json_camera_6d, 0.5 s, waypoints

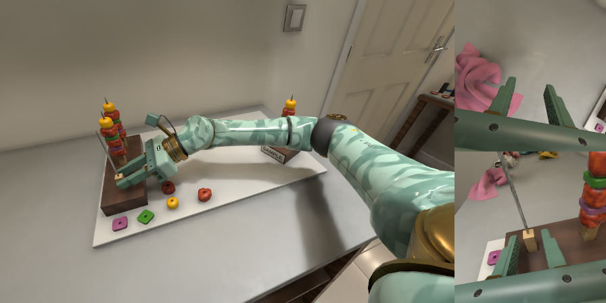R -240 60 453, -87 49 -4, -36 -58 73, 34. L -548 58 170, -29 50 82, 74 -42 52, 44. Base. Head -37 39. Camera 402, 0 -78 -62
{"right": {"position": [-0.240, 0.060, 0.453], "rotation": [-0.335, -0.649, -0.683, -0.364, -0.580, 0.729], "gripper": 0.034}, "left": {"position": [-0.548, 0.058, 0.170], "rotation": [-0.607, -0.754, 0.252, 0.742, -0.424, 0.519], "gripper": 0.044}, "base": [0.000, 0.000, 0.000], "head": [-0.651, 0.673]}

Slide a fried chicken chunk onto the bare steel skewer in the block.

{"right": {"position": [-0.192, 0.010, 0.494], "rotation": [-0.733, -0.307, -0.607, -0.362, -0.578, 0.731], "gripper": 0.044}, "left": {"position": [-0.548, 0.058, 0.170], "rotation": [-0.607, -0.754, 0.252, 0.742, -0.424, 0.519], "gripper": 0.044}, "base": [0.000, 0.000, 0.000], "head": [-0.650, 0.673]}
